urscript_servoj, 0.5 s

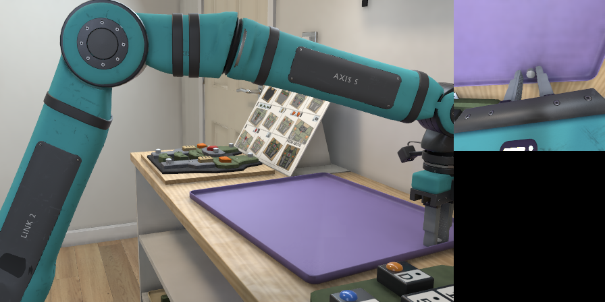R joints 3 19 87 0 75 59, 838 -35 19, 0 0 -100, 88 47 0, 26. Base. Camera 372 -739 333, 14 97 -21, 99 -14 0
servoj([0.0449, 0.3280, 1.5110, 0.0007, 1.3006, 1.0352])
rq_move(194)
set_base([0.000, 0.000, 0.0000])

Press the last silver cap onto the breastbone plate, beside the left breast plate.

servoj([0.0448, 0.3236, 1.4857, 0.0009, 1.3316, 1.0270])
rq_move(238)
